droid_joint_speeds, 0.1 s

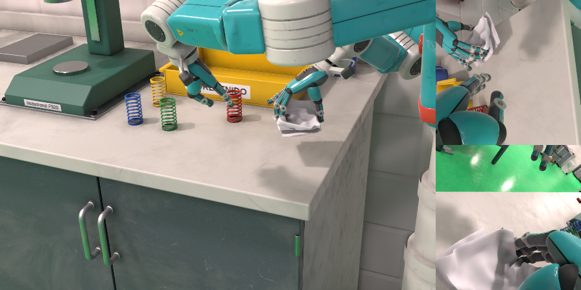R joints 24 13 -59 121 7 -86 46, 261 56 923, -6 15 -99, 93 38 0, 56, tips 3 -3 81, 14 63 83, 3 64 83, -8 65 80, -21 83 54. L joints 83 50 -85 72 110 -77 -115, 394 201 983, 39 4 -92, 55 79 27, 34, tips 21 -54 59, 18 -95 63, 3 -102 67, -6 -25 39, -14 -25 36. Torso joints 429. Camera 6 912 1324, 39 -80 -45, -91 -42 -4

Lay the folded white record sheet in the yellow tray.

[0.02, -0.04, -0.01, -0.01, -0.01, -0.03, 0.01, 0.14, 0.000, 0.000, 0.000, 0.000, 0.000, 0.000, 0.000, 0.000, 0.000, 0.000, 0.000, 0.000, 0.000, 0.000, 0.000, 0.00, 0.00, 0.00, 0.00, 0.00, 0.00, 0.00, 0.47, 0.000, 0.000, 0.000, 0.000, 0.000, 0.000, 0.000, 0.000, 0.000, 0.000, 0.000, 0.000, 0.000, 0.000, 0.000, 0.000]
